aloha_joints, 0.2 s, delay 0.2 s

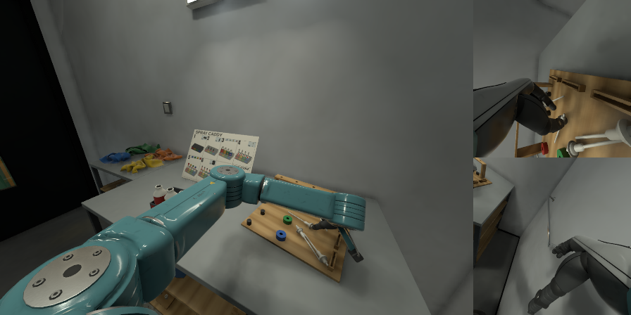R joints 32 88 47 122 104 -115 33, 333 -413 311, 0 0 -100, 100 0 0, 96, tips 15 -12 123, 21 106 124, 4 106 125. L joints 99 36 -90 94 37 -89 44, 651 268 47, 3 57 -82, -100 6 0, 12, tips 15 -28 125, 15 -65 125, 7 -44 74. Torso joints 180. Base. Head 55 21. Camera 178 77 452, 53 77 -35, 82 -57 0
[1.730, 0.633, -1.573, 1.638, 0.639, -1.555, 0.771, 0.12, 0.015, -0.028, 0.125, 0.015, -0.065, 0.125, 0.007, -0.044, 0.074, 0.565, 1.537, 0.826, 2.122, 1.815, -2.005, 0.584, 1.00, 0.015, -0.012, 0.123, 0.021, 0.106, 0.124, 0.004, 0.106, 0.125, 0.180, 0.000, 0.000, 0.000, 0.965, 0.362]

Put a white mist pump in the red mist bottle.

[1.690, 0.665, -1.584, 1.634, 0.604, -1.506, 0.777, 0.12, 0.015, -0.028, 0.125, 0.015, -0.065, 0.125, 0.006, -0.044, 0.074, 0.565, 1.537, 0.826, 2.122, 1.815, -2.005, 0.584, 1.00, 0.015, -0.012, 0.123, 0.021, 0.106, 0.124, 0.004, 0.106, 0.125, 0.180, 0.000, 0.000, 0.000, 0.963, 0.362]
